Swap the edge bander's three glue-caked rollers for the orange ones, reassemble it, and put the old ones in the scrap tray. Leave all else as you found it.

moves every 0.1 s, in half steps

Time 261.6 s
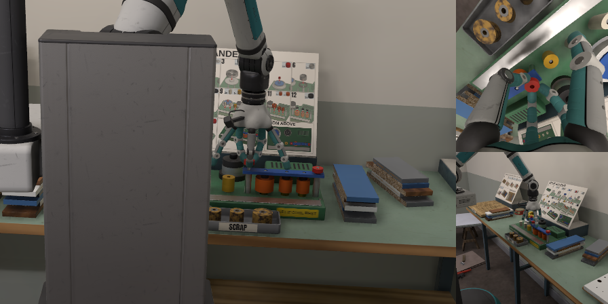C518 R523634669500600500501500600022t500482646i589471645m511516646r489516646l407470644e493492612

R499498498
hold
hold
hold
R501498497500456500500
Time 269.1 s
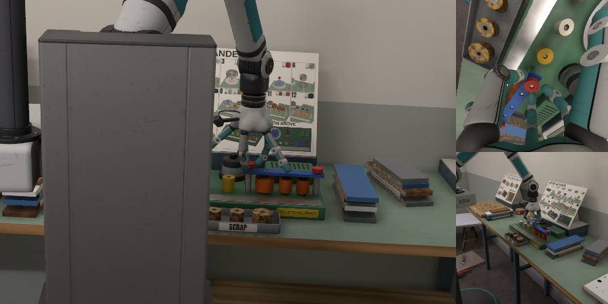C518 R523635669500600500538500592036t500474646i613463629m516521646r485521646l387463629e494492613

R499498498500396500500
R499498498500396500500
R499498498500396500500
R501498497502398499500
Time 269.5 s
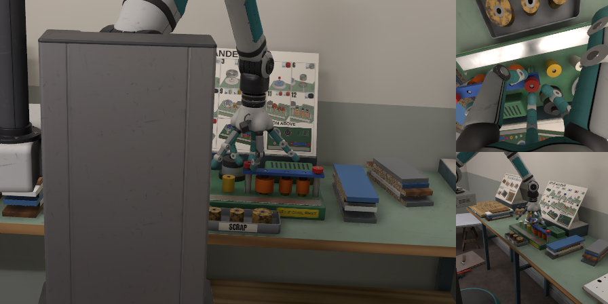C518 R523635669499600500451500587036t500474646i613463629m516521646r485521646l387463629e494493613

R501498497502398499500
R499498498499396498500
R499498498499396498500
R499498498500398500500
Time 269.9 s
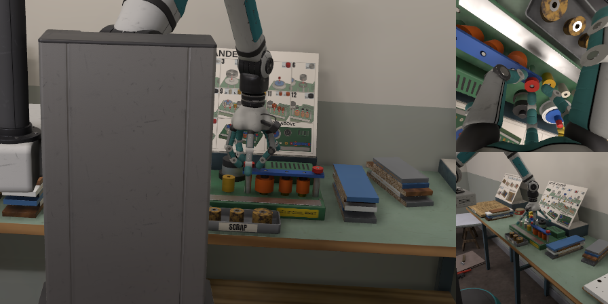C518 R523635669500600500404500526036t500474646i613463629m516521646r485521646l387463629e494492613

R499498498500398500500
R499498498500396500500
R499500498500396500500
R501500497500398500500
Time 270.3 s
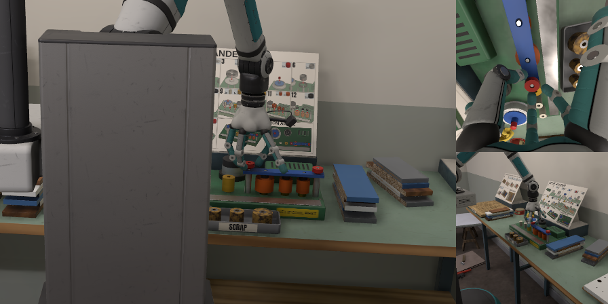C518 R523635669500600500414500449036t500474646i613463629m516521646r485521646l387463629e494493613

R501498497500426500500
R501496497500468500500
R499498498
hold
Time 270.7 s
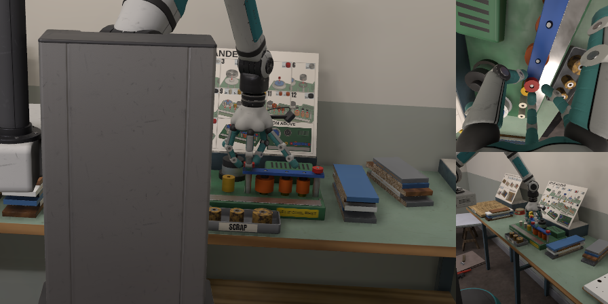C518 R523635669500600500436500423036t500474646i613463629m516521646r485521646l387463629e494493613

hold
hold
R501496497503500501500t500502500m499499500r501499500
Rt500505500m498497500r503497500
hold
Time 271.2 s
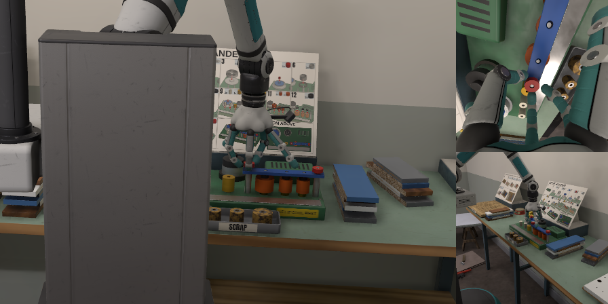C518 R523635669500600501435500424033t500476646i613463629m515520646r485520646l387463629e494492612

R499498498500508500500t500505500m497497500r503496500
R499498498500546500500t500504500m497497500r503496500
R499498498500584500500m497497500r502496500
R501500497500600500500t500499500m498496500r499500500
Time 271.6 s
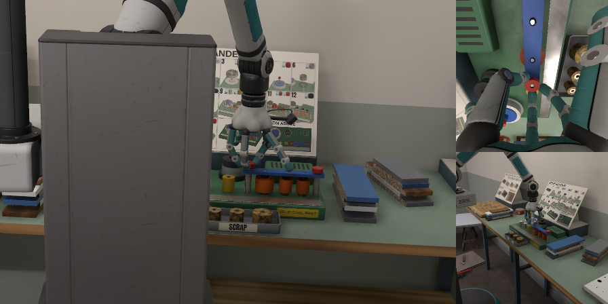C518 R523635669500600501414500450025t500480647i613463629m512517647r488517647l387463629e494492612

R501500497500602500500t500506497i499501501m498497498r502495497l501500501
R501500497500604500500t500512493i494502505m495493495r506491494l504501503
R499498498501604502500t500517491m491491493r509487492l507502506
R499498498501604502500i494502505l506502505
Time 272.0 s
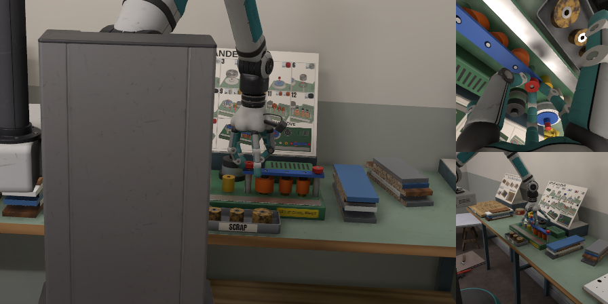C518 R523635668500600501404500526023t500482646i609465633m513515646r489517646l391464632e494492612

R500498500500604500500i494502505l506502505
R500498500498602501500i494502505l506502505
R500496500500602500500t500514492i494502504m490492494l506502505
R500498500500604500500i494502504l506502504
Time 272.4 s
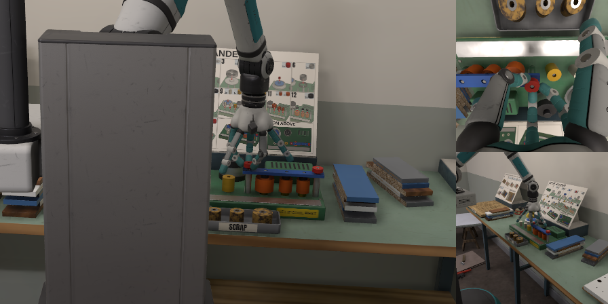C518 R523635668500600500451500587022t500482646i602467638m513515646r489517646l397466638e494492613

R500498500500604500500i493502504m489493494l503502502
R500496500500604500500i493502504
R500498500503604501500i493502504l503501502
R502498499503602501500i493502504r507487492l505501503
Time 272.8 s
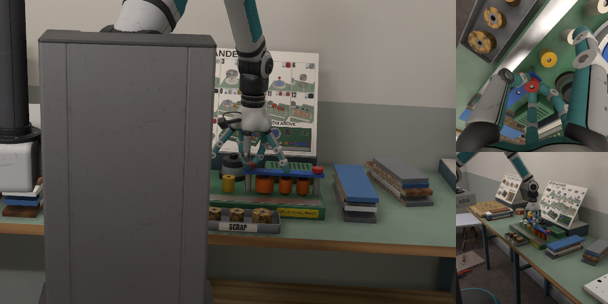C518 R523636669500600500519500598022t500482646i595469642m512515646r489516646l401468640e494493613

R502496499500602500500
R502498499500604500500
R502498499500604500500
R502496496500604500500
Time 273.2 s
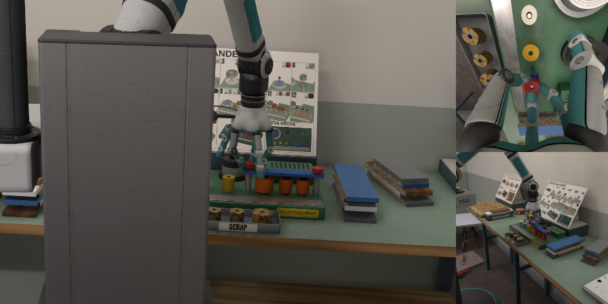C518 R523636669500600500588500547022t500482646i590471645m512515646r488516646l406469643e494493613

R502498496500604500500
R501498497501602502500
R501498497501602502500
R501498494500604500500
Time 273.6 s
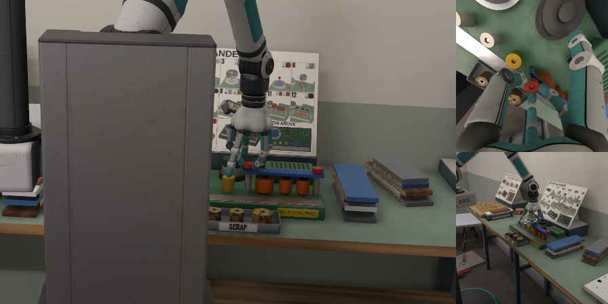C518 R523636669499600500595501470022t500482646i590471645m511515646r488516646l406469643e494493613

R499498496500604500500
R499498496500604500500m489494494r509488493l501501500
R499498496500604500500
R499498496500602500500
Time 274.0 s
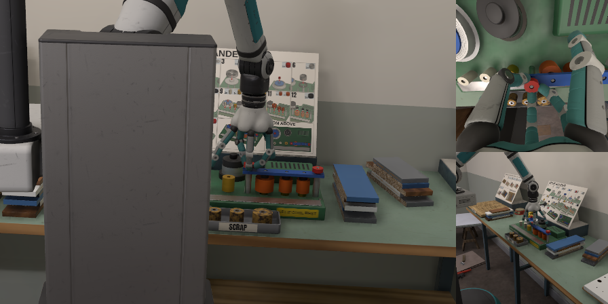C518 R523636669500600501545501411022t500482646i590471645m511516646r488516646l407470643e494493613

R499498496500602500500r510487492l503501501
R498498497498604501500
R498498497498576501500l504501502
R498498497500532500500
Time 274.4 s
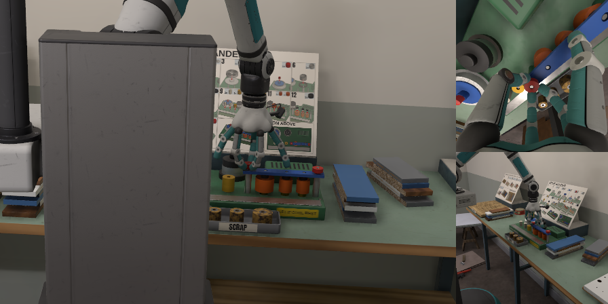C518 R524636669500600500476500403022t500482646i590471645m511516646r488516646l410471644e494493613

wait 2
Rt500510495m493495496r507491495
Rt500503499m498499499r502497499
Rt500499500m500501500r500501500
R498498497500492500500m500501500
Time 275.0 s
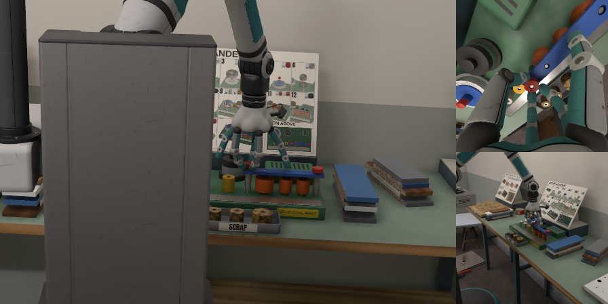C518 R523636669500600500474500403025t500480647i590471645m512517646r487517647l411471645e494493613

R498498497500454500500m500501500r499501500
R499498498500416500500t500500499m500501500
R499498498500400500500t500498499m502503500r498503500
R499498498502396499500t500496499
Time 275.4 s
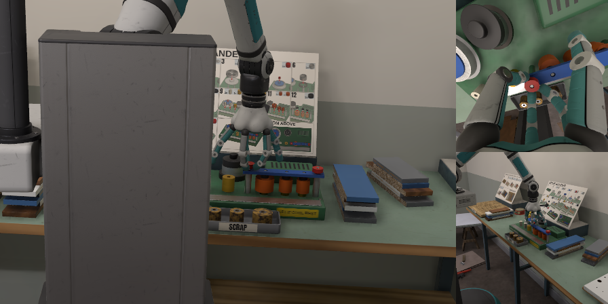C518 R523636669500600500536500407029t500478646i590471645m513519646r486519647l411471645e494493613

R499498498502396499500
R499498498500398500500t500497500i507498496l493498496
R501498497500398500500t500498501i513496492m501501500l487496492
R501498497500396500500i516495490l484495490
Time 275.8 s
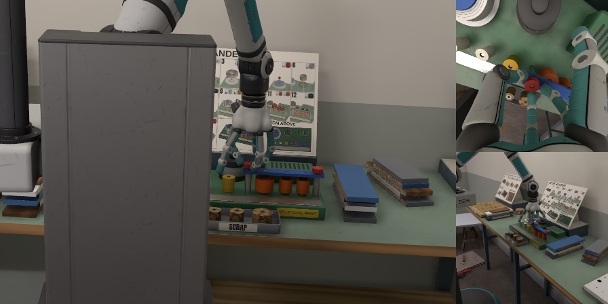C518 R523636669500600500592500460034t500475646i597468641m514520646r485520647l404469641e494493613

R499498498500396500500i513496491m501501501l487496492
R499498498500396500500i510497492l490497493
R501498497500398500500i508497493l492497494
R501498497500398500500i506498495m501500500r500501500l494498495
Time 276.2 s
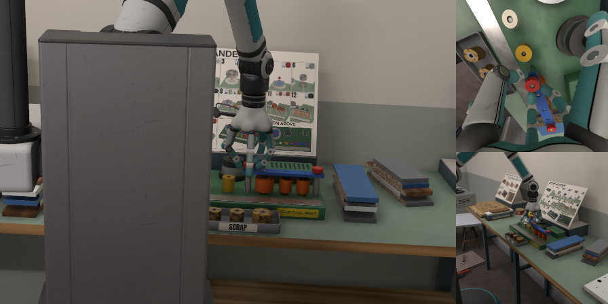C518 R523635669500600500593500537035t500474646i610464631m515521647r485520647l390464632e494493613

R499498498500396500500l496498496
R499498498500396500500
R499500498502398499500l498499498
R499500498502398499500l498499498
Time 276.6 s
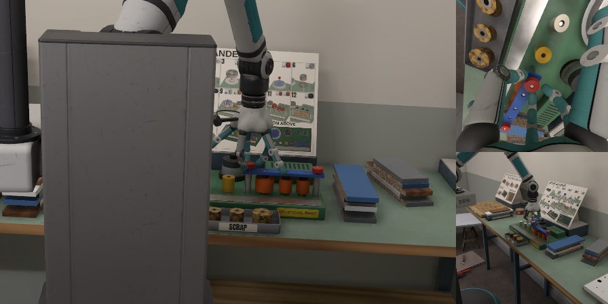C518 R523636669500600501547500588036t500474646i613463629m515521647r485521647l390464632e494492613

R501498497500396500500
R502496499500396500500
R499498498500398500500l499500499
R499498498499398498500
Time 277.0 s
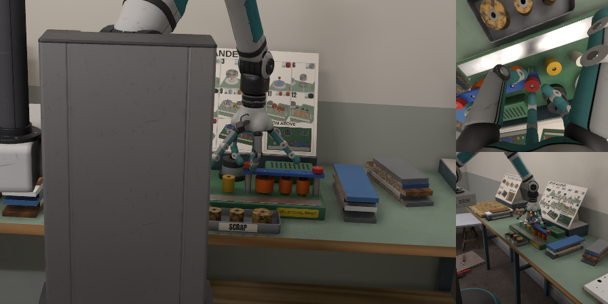C518 R523636669500600500461500592036t500474646i613463629m515521647r485521647l388463630e494493613

R499498498499396498500
R499498498500396500500
R499498498502398499500
R501498497502398499500
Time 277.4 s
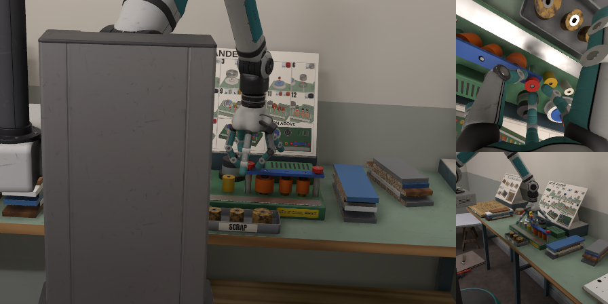C518 R523636669500600500411500545036t500474646i613463629m515521647r485521647l387463629e494493613

R501498497500396500500
R499498498500396500500
R499498498500398500500
R499498498500398500500
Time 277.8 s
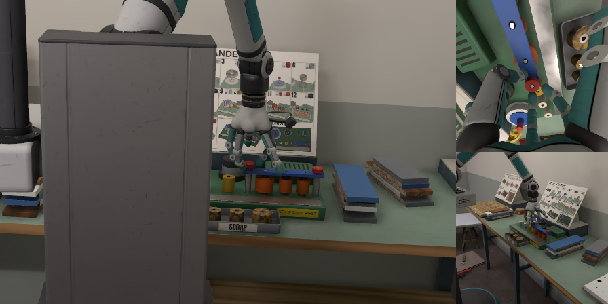C518 R523635669500600500409500459036t500474646i613463629m515521647r485521647l387463629e494493613

R501500497500396500500
R501500497502424499500
R499498498502468499500
hold
